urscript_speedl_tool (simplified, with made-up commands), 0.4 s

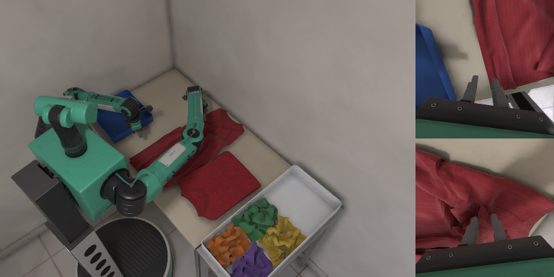R -32 1472 1271, 19 98 -10, 47 0 88, 27. L -359 1401 1127, 8 100 2, 29 -1 -96, 28. Base. Camera 1543, 0 79 61, 100 0 0

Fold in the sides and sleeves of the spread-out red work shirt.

right: speedl(in_tool([-0.065, -0.061, -0.082, -0.04, 0.04, -0.13]), a=5)
right: rq_move(193)
left: speedl(in_tool([0.000, 0.000, 0.000, 0.00, 0.00, 0.00]), a=5)
left: rq_move(190)
set_base([0.000, 0.000, 0.000])
